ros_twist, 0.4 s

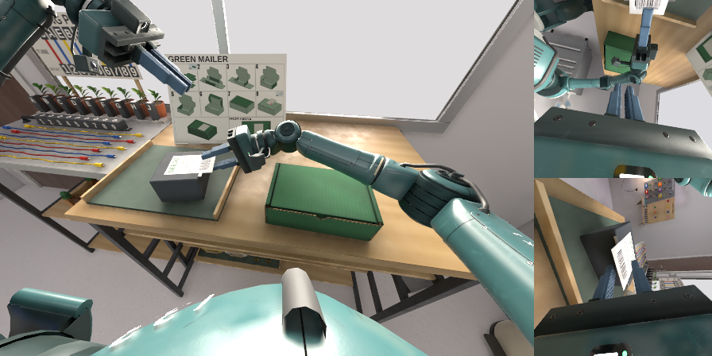R 455 207 88, -21 93 -29, -7 29 96, 30. L 432 211 275, -2 -74 -67, 100 -2 0, 8. Base. Head 8 43. Camera 111 12 370, 72 10 -68, 14 -99 0

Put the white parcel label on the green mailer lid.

right_twist: {linear: {x: 0.000, y: 0.000, z: 0.000}, angular: {x: 0.00, y: 0.00, z: 0.00}}
right_gripper: {position: 0.000}
left_twist: {linear: {x: 0.000, y: 0.000, z: 0.000}, angular: {x: 0.00, y: 0.00, z: 0.00}}
left_gripper: {position: 0.009}
cmd_vel: {linear: {x: 0.000, y: 0.000}, angular: {z: 0.000}}
head: {pan: 0.00, tilt: 0.00}
